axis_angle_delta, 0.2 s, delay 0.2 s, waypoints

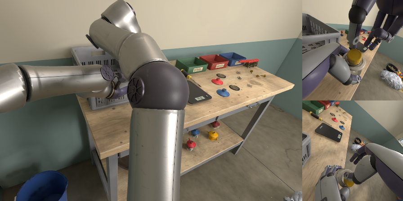R 543 -307 218, 1 0 -100, 5 -100 0, 42, tips 23 23 136, 25 82 138, 6 82 138, -11 31 88. L 539 -304 130, -23 -75 -62, -95 30 -1, 53, tips 18 -13 137, 25 -80 137, 6 -85 137, -15 -82 134. Camera 11 -175 535, 79 -21 -58, -17 -98 11

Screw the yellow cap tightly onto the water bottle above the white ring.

right position: -0.2 0.2 0.0; rotation: 0.20 0.10 0.97 1.1; gripper: 6.3; thumb: -1.7 -2.1 -0.1; index: 0.0 0.1 0.0; middle: 0.0 0.0 0.0; ring: 0.0 0.0 0.0
left position: 0.2 0.0 0.2; rotation: 0.57 0.78 -0.25 0.8; gripper: 3.9; thumb: 0.5 -3.4 -0.6; index: 0.1 0.6 -0.1; middle: 0.0 0.9 -0.1; ring: -0.1 0.4 -0.1
